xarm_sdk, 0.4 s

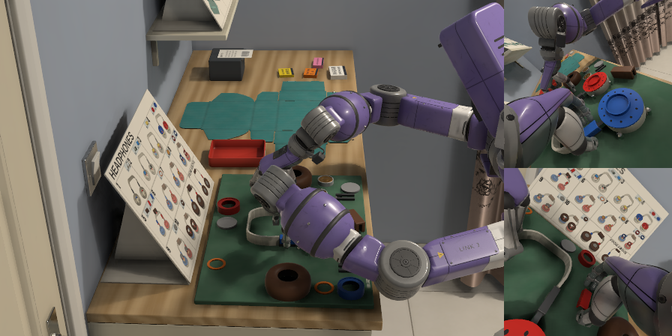R 629 -115 30, 1 -9 -100, 100 -1 2, 47, tips 14 16 124, 23 78 125, 7 78 125, -10 40 63. L 591 63 36, 0 -5 -100, 8 100 -5, 30, tips 15 -24 124, 23 -69 125, 6 -70 125, -10 -41 63. Base. Camera 537 1467 988, 8 -87 -48, -100 -8 -3
right.set_servo_cartesian([629.3, -115.2, 29.8, 179.1, 4.9, 89.3])
right.set_gripper_position(418)
right.move_thumb(14.3, 15.7, 124.5)
right.move_index(23.5, 77.9, 125.4)
right.move_middle(6.7, 77.9, 125.4)
right.move_ring(-10.1, 40.0, 63.1)
left.set_servo_cartesian([590.8, 63.4, 36.4, -177.2, 0.2, 175.4])
left.set_gripper_position(264)
left.move_thumb(15.1, -24.4, 124.1)
left.move_index(23.2, -68.9, 124.9)
left.move_middle(6.1, -69.7, 125.3)
left.move_ring(-9.8, -40.6, 63.1)
base.move(0.0, 0.0, 0.0)

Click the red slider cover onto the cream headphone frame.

right.set_servo_cartesian([629.4, -115.0, 41.1, 179.1, 4.9, 91.6])
right.set_gripper_position(423)
right.move_thumb(14.4, 15.5, 124.5)
right.move_index(23.4, 78.0, 125.4)
right.move_middle(6.7, 78.1, 125.4)
right.move_ring(-10.1, 40.6, 65.5)
left.set_servo_cartesian([591.2, 64.4, 43.4, -177.2, 0.2, 175.4])
left.set_gripper_position(272)
left.move_thumb(15.2, -24.1, 124.1)
left.move_index(24.1, -69.6, 124.8)
left.move_middle(6.1, -69.5, 125.2)
left.move_ring(-9.8, -40.6, 66.1)
base.move(0.0, 0.1, 0.0)
